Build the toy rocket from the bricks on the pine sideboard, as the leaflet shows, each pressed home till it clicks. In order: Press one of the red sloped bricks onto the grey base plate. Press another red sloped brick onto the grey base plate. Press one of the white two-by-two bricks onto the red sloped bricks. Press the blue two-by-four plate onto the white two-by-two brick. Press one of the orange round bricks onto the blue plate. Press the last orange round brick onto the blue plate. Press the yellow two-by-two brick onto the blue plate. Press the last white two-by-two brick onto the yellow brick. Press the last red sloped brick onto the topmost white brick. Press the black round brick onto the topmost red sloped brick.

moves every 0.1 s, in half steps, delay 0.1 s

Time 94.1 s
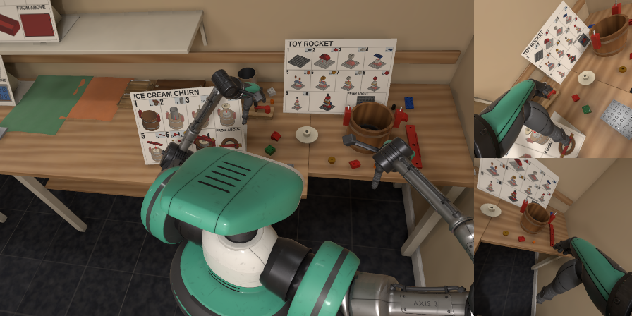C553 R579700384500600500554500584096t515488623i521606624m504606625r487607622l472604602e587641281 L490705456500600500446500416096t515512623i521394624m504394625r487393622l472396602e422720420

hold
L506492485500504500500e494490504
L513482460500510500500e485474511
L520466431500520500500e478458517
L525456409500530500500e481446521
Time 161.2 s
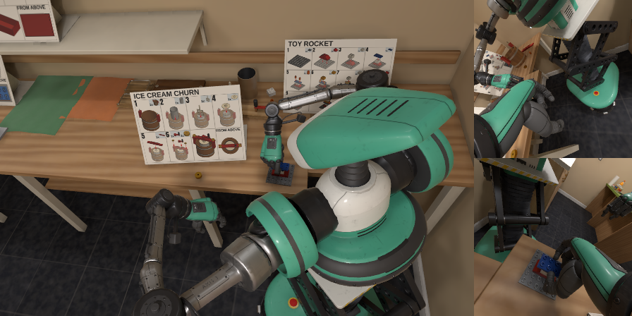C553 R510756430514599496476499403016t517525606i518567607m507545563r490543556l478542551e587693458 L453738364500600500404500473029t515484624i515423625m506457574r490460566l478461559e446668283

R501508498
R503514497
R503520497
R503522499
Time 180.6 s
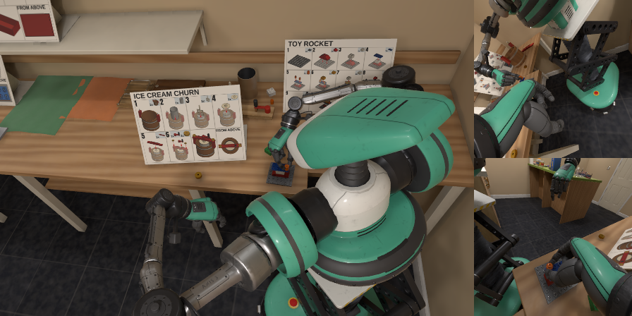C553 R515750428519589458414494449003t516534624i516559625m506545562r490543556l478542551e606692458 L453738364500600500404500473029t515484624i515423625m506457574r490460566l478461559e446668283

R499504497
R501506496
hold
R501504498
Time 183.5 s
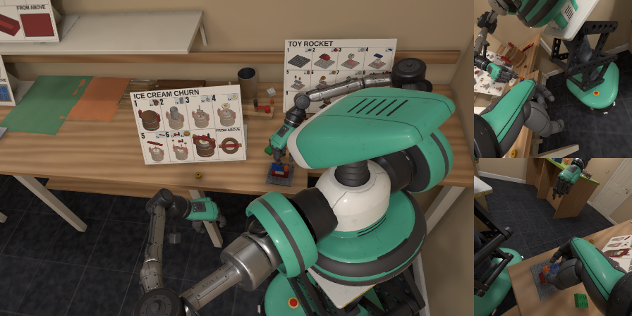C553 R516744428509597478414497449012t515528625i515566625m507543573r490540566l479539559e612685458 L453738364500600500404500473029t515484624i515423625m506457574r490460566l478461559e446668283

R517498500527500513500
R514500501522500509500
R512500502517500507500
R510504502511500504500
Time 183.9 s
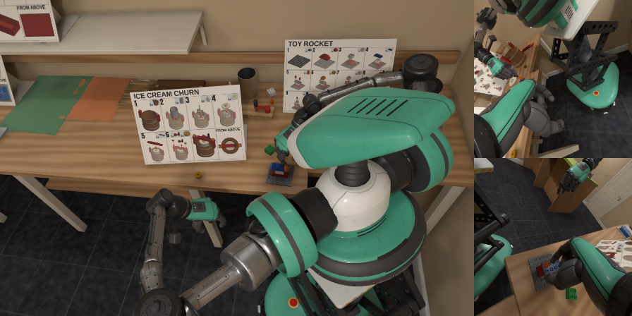C553 R518744429501600497414499448012t515528625i515566625m507544575r490540566l479539559e618681456 L453738364500600500404500473029t515484624i515423625m506457574r490460566l478461559e446668283

R506508500
R500510500
R498510499
R500510500
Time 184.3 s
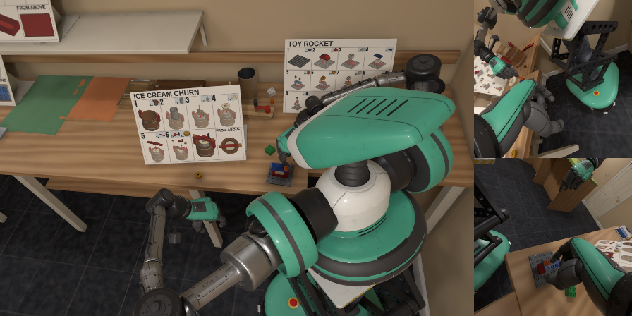C553 R519745429500600500414500448012t515528625i515566625m507544575r490540566l479539559e620681455 L453738364500600500404500473029t515484624i515423625m506457574r490460566l478461559e446668283

R503508499
R503508499
hold
hold
R503504499
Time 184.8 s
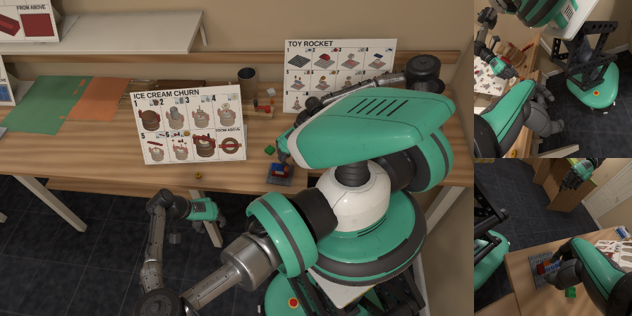C553 R519746429499600500414499449012t515528625i515565625m507544575r490540566l479539559e620681455 L453738364500600500404500473029t515484624i515423625m506457574r490460566l478461559e446668283

R503498499
R503492499
R502488501
hold
R500496500
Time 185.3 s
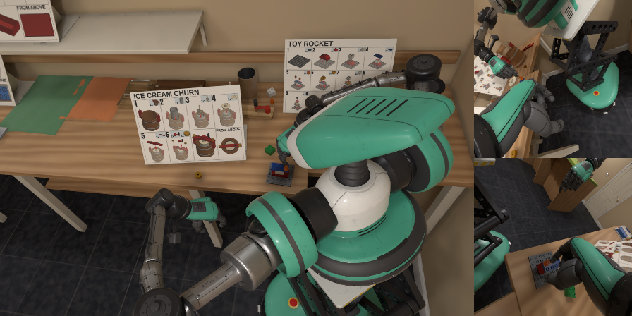C553 R519744429500600500414500448012t515528625i515566625m507544575r490540566l479539559e620681455 L453738364500600500404500473029t515484624i515423625m506457574r490460566l478461559e446668283

hold
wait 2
R500472504500502500500t500497500i500503500
R499448514502506501500
R493442551503516499500e510476495
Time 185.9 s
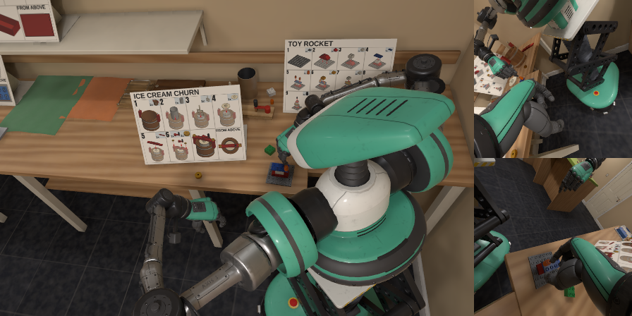C553 R519743429500600500414500449013t515527625i515567625m507544575r490540566l479539559e620680455 L453738364500600500404500473029t515484624i515423625m506457574r490460566l478461559e446668283

R488458586503528499500e506478496
R482474607503536499500e501482498
R481488609505538498500
R482496602505540498500
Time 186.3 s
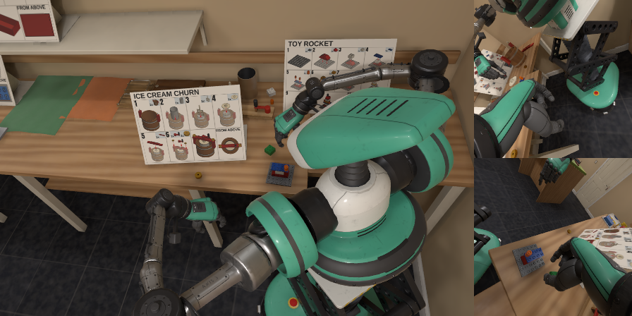C553 R517733444500600502407501464017t515525625i515569625m507544575r490540566l479539559e622676454 L453738364500600500404500473029t515484624i515423625m506457574r490460566l478461559e446668283

R484498597505540498500
R485498593505540498500
R486500591505540498500e476486506
R485502589505540498500
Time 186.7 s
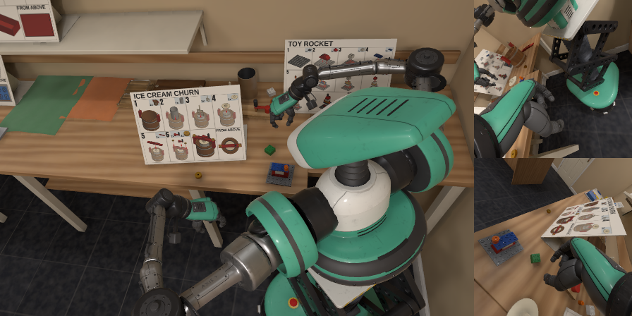C553 R514733465503600504400503491017t515525625i515569625m507544575r490540566l479539559e619675455 L453738364500600500404500473029t515484624i515423625m506457574r490460566l478461559e446668283

R485500589506540496500
R487500587504540495500
R488500586503542497500
R488500586503542497500
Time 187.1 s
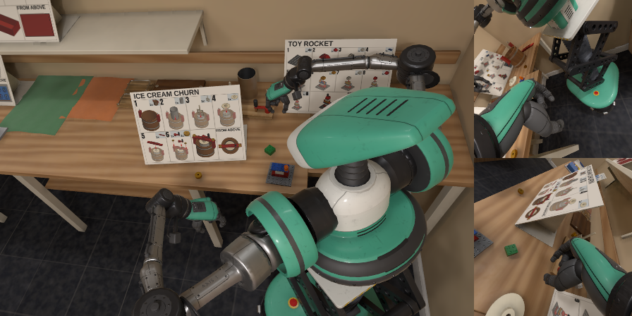C553 R511733483507600505402506519017t515525625i515569625m507544575r490540566l479539559e613673457 L453738364500600500404500473029t515484624i515423625m506457574r490460566l478461559e446668283

R487500587504540495500e450488506
R486500591504540495500
R483502592504540495500
R483508594504540495500
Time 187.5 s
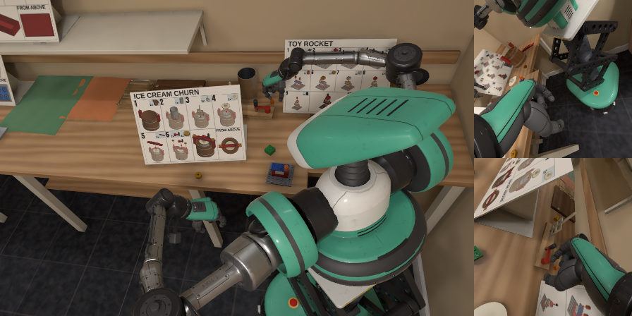C553 R509733501511599503412508547017t515525625i515569625m507544575r490540566l479539559e603671458 L453738364500600500404500473029t515484624i515423625m506457574r490460566l478461559e446668283

R485516595504540495500
R486536591502540494500
R488556581501538496500
R490570554501532496500e423538489
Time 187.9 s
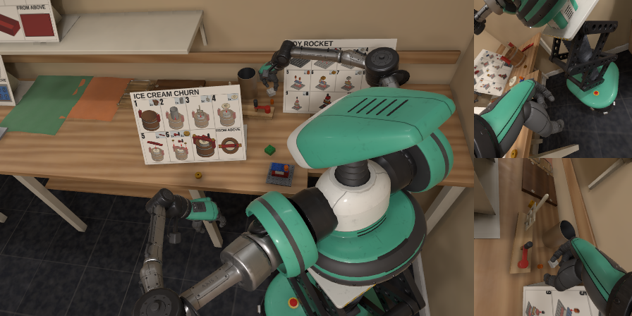C553 R506736520515599500429511569017t515525625i515569625m507544575r490540566l479539559e587675458 L453738364500600500404500473029t515484624i515423625m506457574r490460566l478461559e446668283

R494572528503526497500e444534489
R496560509503518497500e465528491
R497546501503510499500e479522494
R498526499
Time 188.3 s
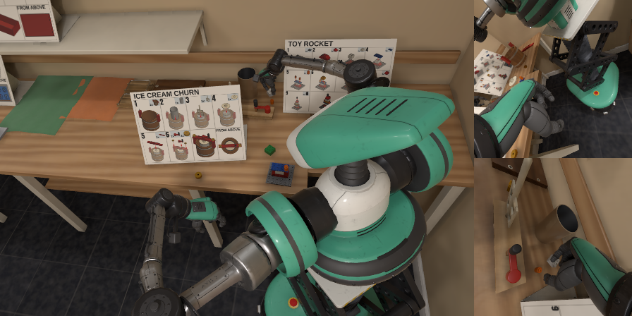C553 R505749528517598497444512582017t515525625i515569625m507544575r490540566l479539559e575682456 L453738364500600500404500473029t515484624i515423625m506457574r490460566l478461559e446668283

hold
hold
R501500498500502500500
hold
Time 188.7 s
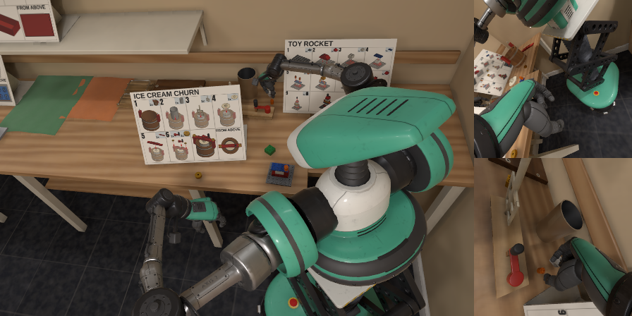C553 R505753528517598498445512583017t515525625i515569625m507544575r490540566l479539559e574684456 L453738364500600500404500473029t515484624i515423625m506457574r490460566l478461559e446668283

R500500500500500500500
hold
hold
R501522498
R503544497
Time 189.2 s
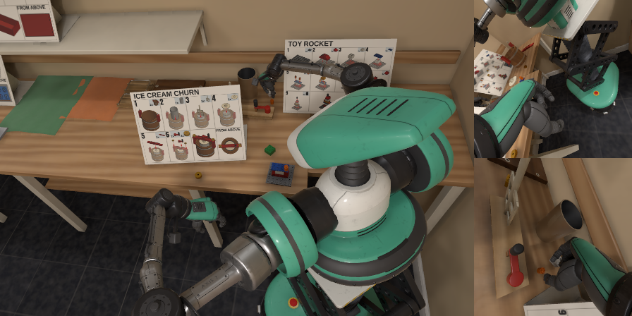C553 R505753528517598497445512583017t515525625i515569625m507544575r490540566l479539559e574684456 L453738364500600500404500473029t515484624i515423625m506457574r490460566l478461559e446668283

R506552496
R506540500
R504524500
hold
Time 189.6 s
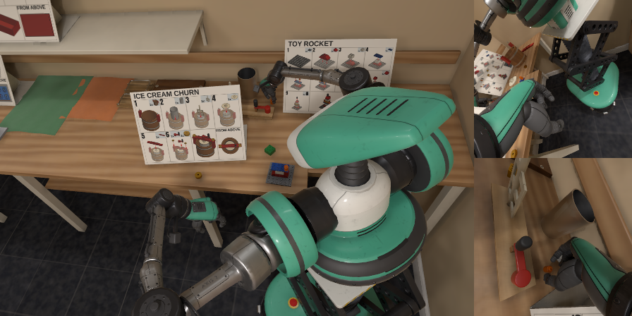C553 R505762527517598497445512583017t515525625i515569625m507544575r490540566l479539559e573688455 L453738364500600500404500473029t515484624i515423625m506457574r490460566l478461559e446668283

hold
hold
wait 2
R502500501t500507500i500495500
R504502500
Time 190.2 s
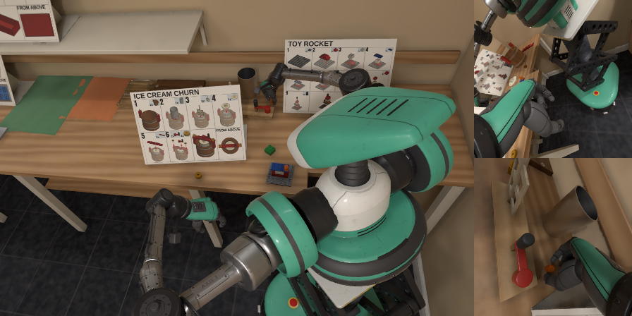C553 R506763527517598497445512583016t515525625i515569625m507544575r490540566l479539559e573689455 L453738364500600500404500473029t515484624i515423625m506457574r490460566l478461559e446668283

Rt500506500i500495500
Rt500505500i501495500
R500496500t500505500i501495500
Rt500505500i501494500
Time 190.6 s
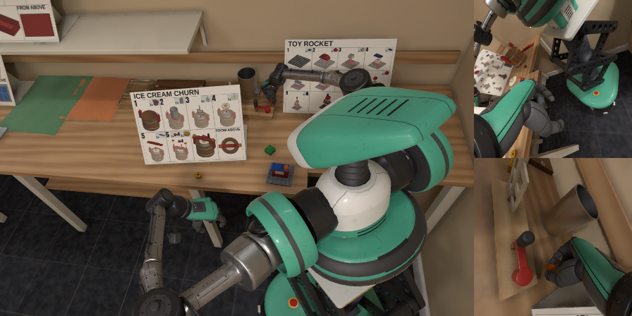C553 R506763527517598497445512583005t515533625i516562626m507544575r490540566l479539559e574689456 L453738364500600500404500473029t515484624i515423625m506457574r490460566l478461559e446668283

Rt500503499i500497499m500500499
Rt501508497i501492497m500500498r500500498l500500499
Rt502513495i502488495m500500497r500500497l500500497
R500498500t501513495i502487495m500500497r500500497
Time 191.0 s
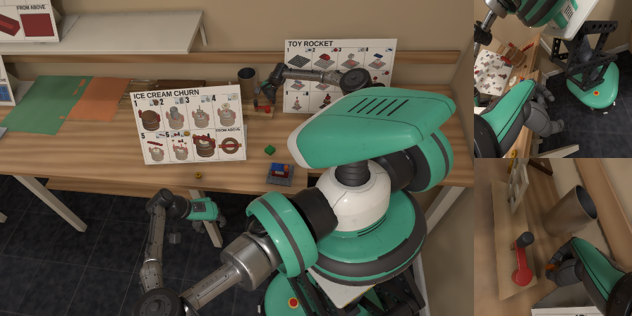C553 R506763527517598497445512583003t515534625i516560625m507544573r490540565l479539559e574689456 L453738364500600500404500473029t515484624i515423625m506457574r490460566l478461559e446668283

R500490500t501513496i502487496m500500497r500500497l501500497
R500482500m500500497r500500497
R501476498m500500497r500500497l501501498
R501474498m500500497r500500497l500500498
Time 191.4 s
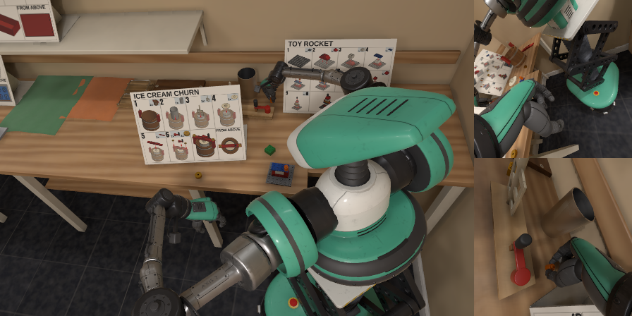C553 R506761527517598497445512583003t515535624i516560625m507544569r490540561l479540555e574688456 L453738364500600500404500473029t515484624i515423625m506457574r490460566l478461559e446668283

R500476500
R499482502m500500497r500501497l500500498
hold
Rm500500497l500501498
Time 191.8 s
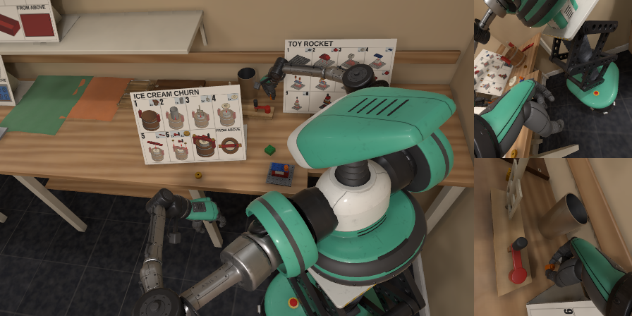C553 R506757527517598498445512583003t515535624i516560625m507544566r490540558l479540553e575686456 L453738364500600500404500473029t515484624i515423625m506457574r490460566l478461559e446668283

hold
Rm500501498r499501499l500501499
R501494498
R501470496
R501440492t502513496r500502499l500501500e517462507
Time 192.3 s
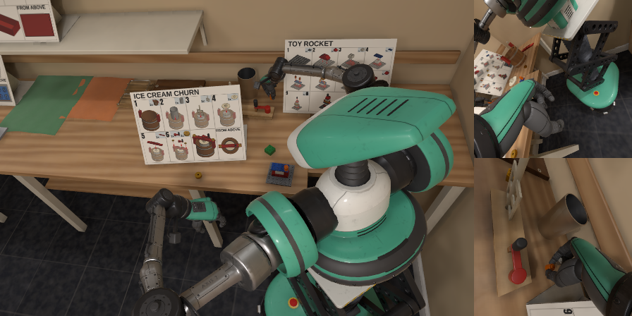C553 R506756527517598497445512583003t515535624i516560625m507545563r490541556l478541551e575685456 L453738364500600500404500473029t515484624i515423625m506457574r490460566l478461559e446668283

R499414474e532440506
R501408449e543432506
R501420421e552434503
R500444401e549444500
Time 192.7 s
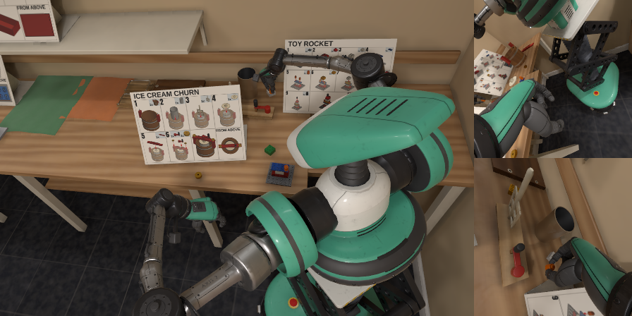C553 R506742522517598498445511583003t515535624i516560625m507545563r490543556l478542551e582675458 L453738364500600500404500473029t515484624i515423625m506457574r490460566l478461559e446668283

R499470388
R494488382500500500500
R493504379499502502500
R493516379499502502500e510478495
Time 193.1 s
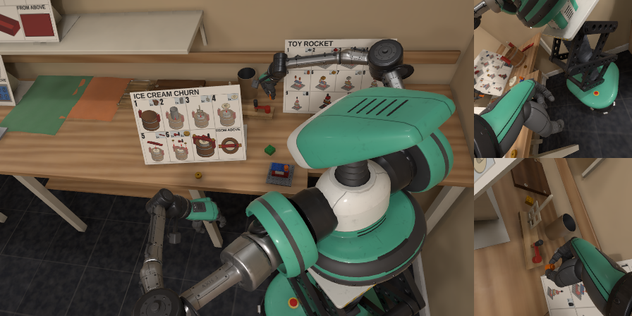C553 R505734500517599499445510583003t515535624i516560625m507545563r490543556l478542551e591666457 L453738364500600500404500473029t515484624i515423625m506457574r490460566l478461559e446668283

R493522381500502500500
R491524379500502500500
R493522379500502500500
R497516381501502503500e474492494
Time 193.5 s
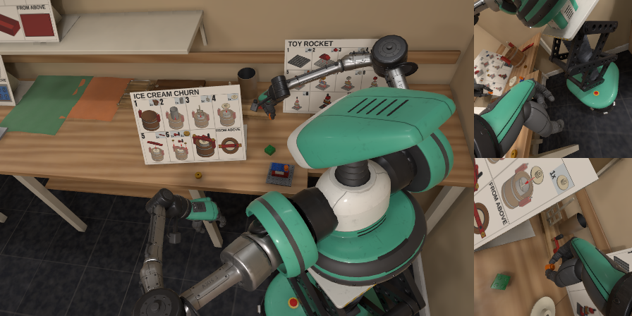C553 R504737476515599499446509584003t515535624i516560625m507545563r490543556l478542551e592662456 L453738364500600500404500473029t515484624i515423625m506457574r490460566l478461559e446668283

R498512379501502503500e471486493
R500508378501502503500e464488493
R500510380502500501500e454494491
R499514388504500501500e444498489
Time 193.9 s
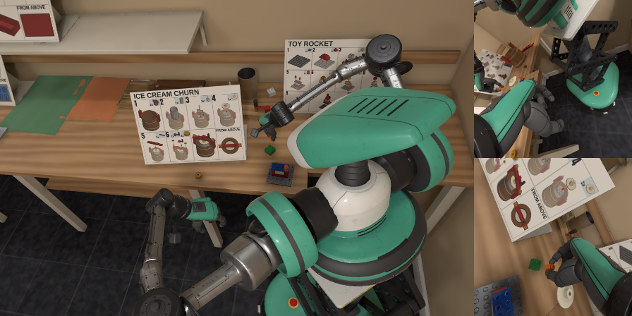C553 R503740452514599501448507585003t515535624i516560625m507545563r490543556l478542551e586660455 L453738364500600500404500473029t515484624i515423625m506457574r490460566l478461559e446668283

R502524402504500501500e441502486
R501522421
R504530452
R502528479
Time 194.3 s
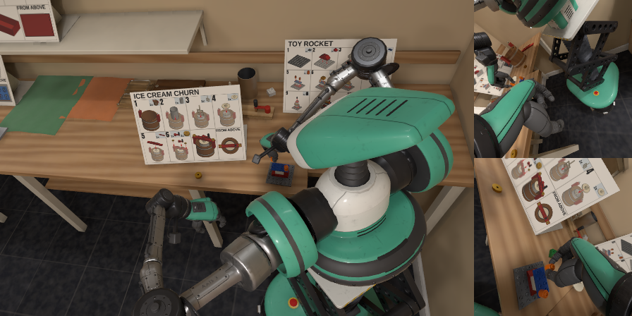C553 R503744431512599504448503585003t515535624i516560625m507545563r490543556l478542551e575660453 L453738364500600500404500473029t515484624i515423625m506457574r490460566l478461559e446668283

R501522496
R500508500
hold
hold
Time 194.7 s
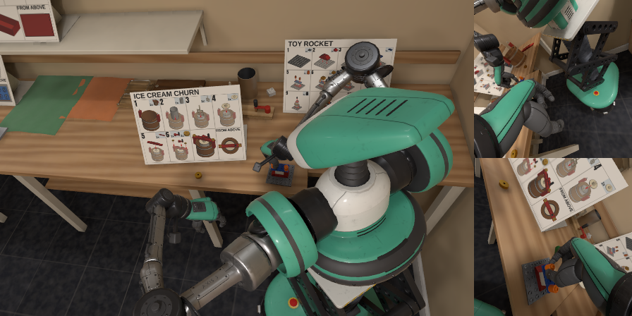C553 R503748429512599503448504585003t515535624i516560625m507545563r490543556l478542551e573663453 L453738364500600500404500473029t515484624i515423625m506457574r490460566l478461559e446668283

hold
Rt503518494i503482493
R499502502t503519493i503481492
R499504502502500501500t503519493i503480492
R500508500
hold
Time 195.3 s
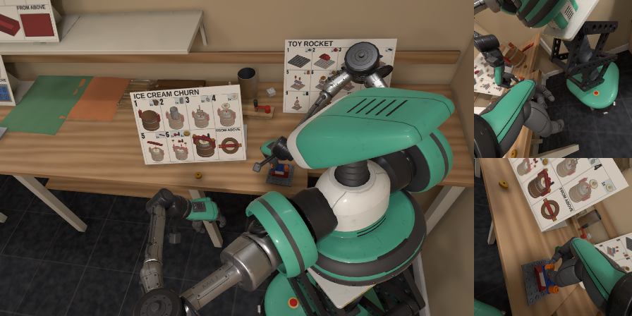C553 R503749429512599504448503585003t516535624i516560625m507545563r490543556l478542551e573663453 L453738364500600500404500473029t515484624i515423625m506457574r490460566l478461559e446668283

R499502497
R503500499
R506500500
R505500504
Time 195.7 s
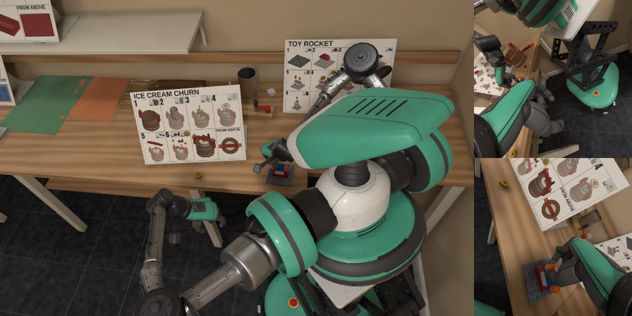C553 R503750429512599504448503585003t516535624i516560625m507545563r490543556l478542551e572663453 L453738364500600500404500473029t515484624i515423625m506457574r490460566l478461559e446668283

R500500506
R495500502
R494500498
R496500494
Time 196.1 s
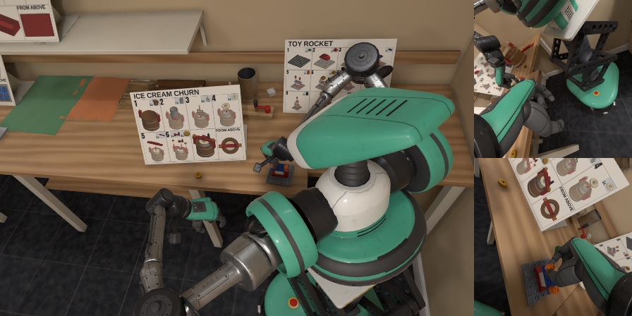C553 R503750429512599504448503585003t516535624i516560625m507545563r490543556l478542551e573663453 L453738364500600500404500473029t515484624i515423625m506457574r490460566l478461559e446668283

R500498496
R505498498
R506500500
R503502503
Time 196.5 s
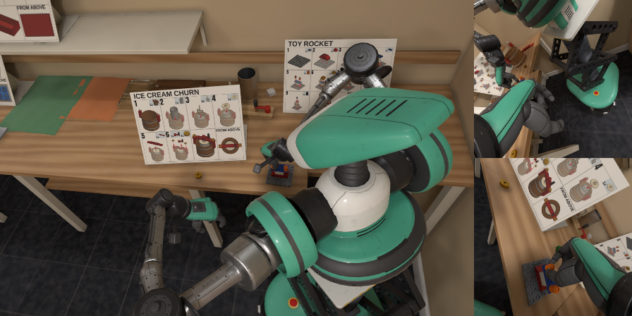C553 R504749429512599504448503585003t516535624i516560625m507545563r490543556l478542551e572663453 L453738364500600500404500473029t515484624i515423625m506457574r490460566l478461559e446668283

R499504504
hold
R500506500
R500506500
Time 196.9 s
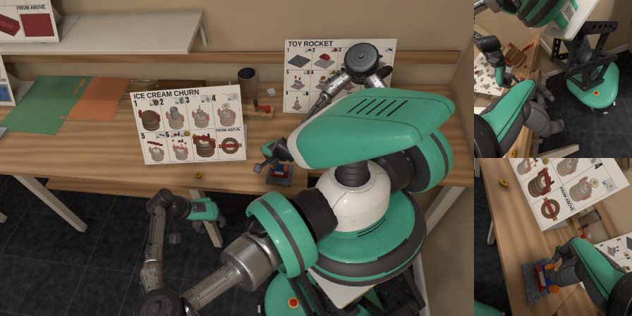C553 R503750429512599504448503585003t516535624i516560625m507545563r490543556l478542551e572664453 L453738364500600500404500473029t515484624i515423625m506457574r490460566l478461559e446668283

hold
R500504500
R500502500
hold
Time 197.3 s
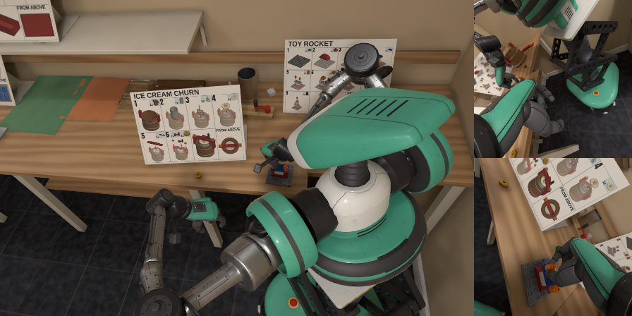C553 R503750429512599504448503585003t516535624i516560625m507545563r490543556l478542551e572664453 L453738364500600500404500473029t515484624i515423625m506457574r490460566l478461559e446668283

hold
R500498500
R501494498
R500492500
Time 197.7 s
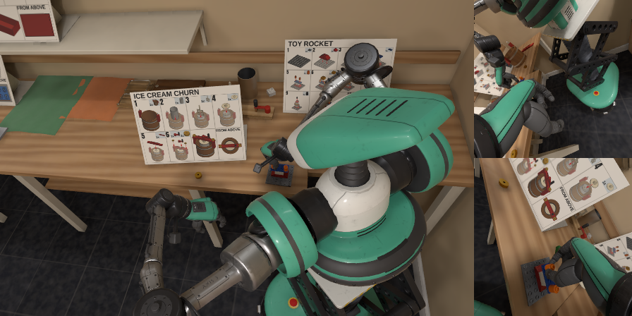C553 R503749429512599504448503585003t516535624i516560625m507545563r490543556l478542551e572664453 L453738364500600500404500473029t515484624i515423625m506457574r490460566l478461559e446668283

R500492500
hold
hold
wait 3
R499500497e495492496
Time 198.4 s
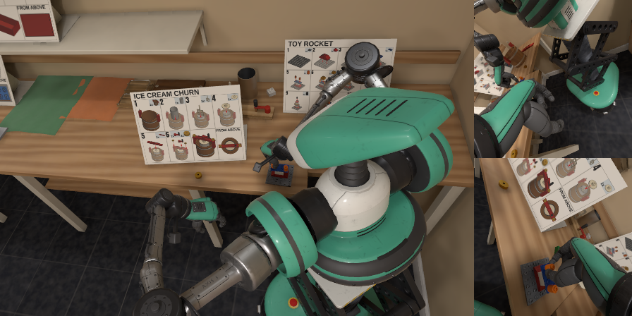C553 R503748429512599504448503585003t516535624i516560625m507545563r490543556l478542551e573663453 L453738364500600500404500473029t515484624i515423625m506457574r490460566l478461559e446668283

R497502497498500499500e493494495
R496504499e494502498
R498508499
R498506499
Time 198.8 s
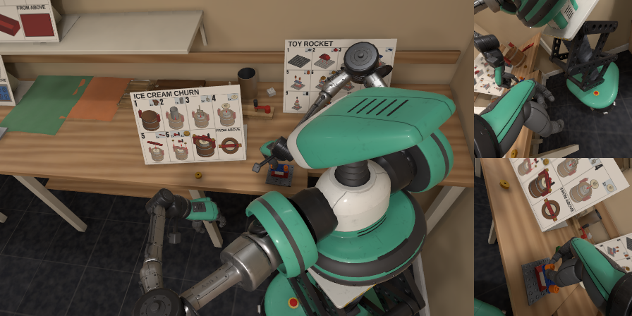C553 R503749429512599503448504585003t516535624i516560625m507545563r490543556l478542551e572662452 L453738364500600500404500473029t515484624i515423625m506457574r490460566l478461559e446668283

hold
R501500498
R504500500t501519493
R503500503
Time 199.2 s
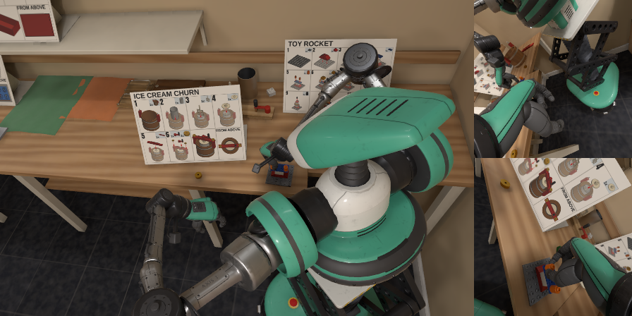C553 R503750428512599503448504585003t516535624i516560625m507545563r490543556l478542551e572663452 L453738364500600500404500473029t515484624i515423625m506457574r490460566l478461559e446668283

R500500506
R497500503
R494500500
R495500496
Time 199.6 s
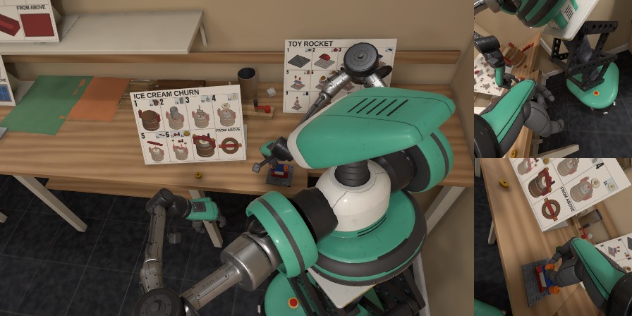C553 R503750429512599503448504585003t515535624i516560625m507545563r490543556l478542551e572663453 L453738364500600500404500473029t515484624i515423625m506457574r490460566l478461559e446668283

R500500494
R506500496
R506502500
R503502503
